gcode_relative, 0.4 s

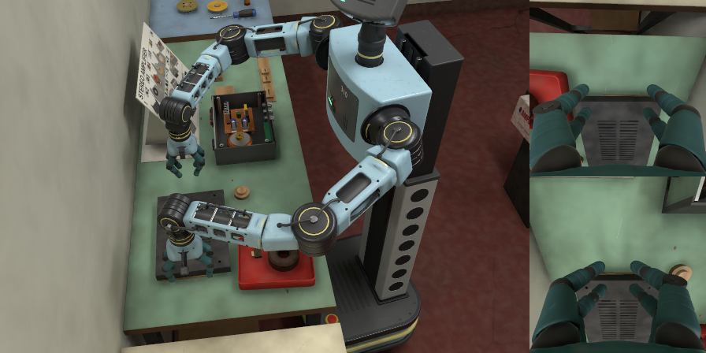R 532 -136 915, 0 0 -100, -99 15 0, 32, tips 18 -24 131, 19 24 131, -19 24 131, -19 -24 131. L 585 216 917, 0 0 -100, 99 -15 0, 76, tips 19 46 131, 19 -46 131, -19 -46 131, -19 46 132. Base. Camera 561 986 2030, -16 -67 -73, -96 27 -4

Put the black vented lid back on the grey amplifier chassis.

T1 G91 G1 X1.9 Y5.0 Z-42.3 A0.0 B0.0 C0.0 S75.8
T1 M100 (thumb) 0.0 -19.1 0.1
T1 M100 (index) 0.0 18.7 0.0
T1 M100 (middle) 0.0 18.8 0.0
T1 M100 (ring) 0.0 -18.9 0.1
T2 G91 G1 X0.0 Y-3.4 Z-43.6 A0.0 B0.0 C0.0 S75.4
